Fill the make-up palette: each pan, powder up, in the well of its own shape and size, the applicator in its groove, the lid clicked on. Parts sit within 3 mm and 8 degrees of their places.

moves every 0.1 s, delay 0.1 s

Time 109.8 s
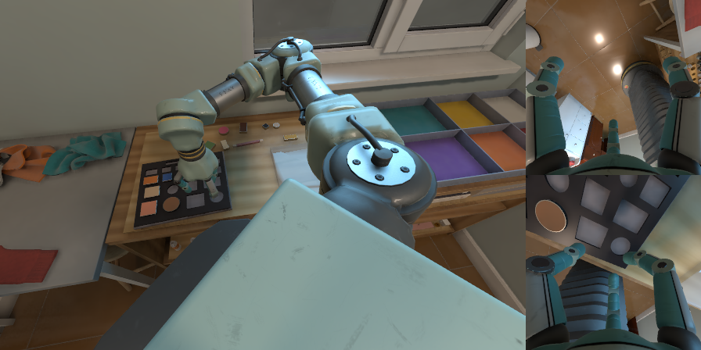C555 R460627328499600499599501514052t500447646i522512646m479513646e517562370 L342565194500600500488500599142t500582647i571459647m429459647e388529146 E447555

hold
E505500
E525499
E553497
E573496
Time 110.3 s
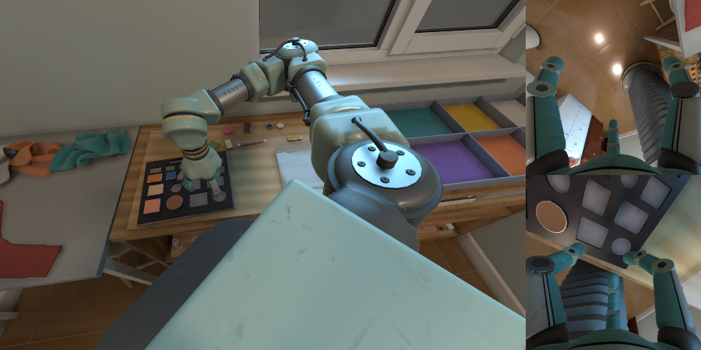C555 R462627329500600499599500511052t500447646i522512646m479513646e520562369 L341565197501600500490500599142t500582647i571459647m429459647e386529148 E452555

E572496
E550497
hold
hold
L502498499
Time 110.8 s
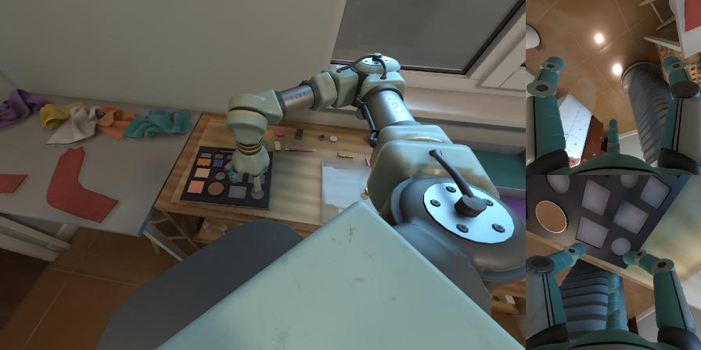C555 R490627330499600500598500482052t500447646i522512646m479513646e557562352 L336565239501600500519500598142t500582647i571459647m429459647e366529178 E466554

hold
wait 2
R507499502500506500500t500514500i512507500m488506500
R513500506500513500500
R524500512500524500500t500512500
R534501518500533500500m495503500
